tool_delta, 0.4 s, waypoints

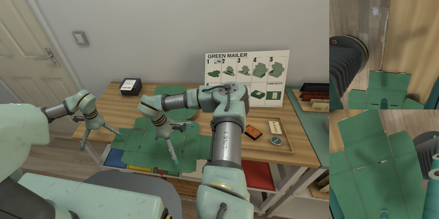R -21 633 445, 33 94 -6, -81 25 -53, 142, tips 0 -109 127, 92 53 133, -92 53 133. L -401 655 539, -8 100 2, -43 -5 90, 142, tips 0 108 128, 94 -54 130, -92 -53 133. Base. Camera 1506, -8 69 72, 99 11 0

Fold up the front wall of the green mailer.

R499504539506507513499t500500500i504502495m496502495 L514423502501500494500t500501499i501498499m497498495 B500500500
